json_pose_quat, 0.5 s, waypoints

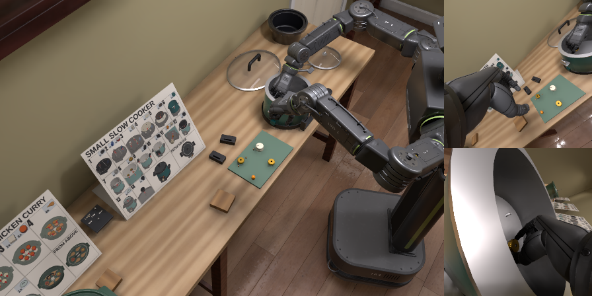R 585 -136 67, 27 -5 -96, 18 98 1, 18, tips 12 17 105, 14 58 106, 6 36 59, -8 34 54, -18 32 49. L 563 199 320, -1 -1 -100, -87 49 0, 20, tips 13 -17 104, 13 -62 105, 6 -37 62, -9 -34 55, -19 -34 49. Base. Camera 568 1144 1399, 12 -59 -80, -98 -19 0
{"right": {"position": [0.585, -0.136, 0.067], "rotation": [0.137, 0.092, 0.986, -0.010], "gripper": 0.018, "thumb": [0.012, 0.017, 0.105], "index": [0.014, 0.058, 0.106], "middle": [0.006, 0.036, 0.059], "ring": [-0.008, 0.034, 0.054], "little": [-0.018, 0.032, 0.049]}, "left": {"position": [0.563, 0.199, 0.320], "rotation": [0.004, 0.503, -0.864, 0.001], "gripper": 0.020, "thumb": [0.013, -0.017, 0.104], "index": [0.013, -0.062, 0.105], "middle": [0.006, -0.037, 0.062], "ring": [-0.009, -0.034, 0.055], "little": [-0.019, -0.034, 0.049]}, "base": [0.000, 0.000, 0.000]}

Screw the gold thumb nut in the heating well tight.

{"right": {"position": [0.585, -0.136, 0.066], "gripper": 0.000, "thumb": [0.002, 0.030, 0.104], "index": [0.024, 0.045, 0.104], "little": [-0.017, 0.033, 0.048]}, "left": {"thumb": [0.014, -0.016, 0.104], "index": [0.014, -0.061, 0.105], "little": [-0.018, -0.034, 0.049]}}
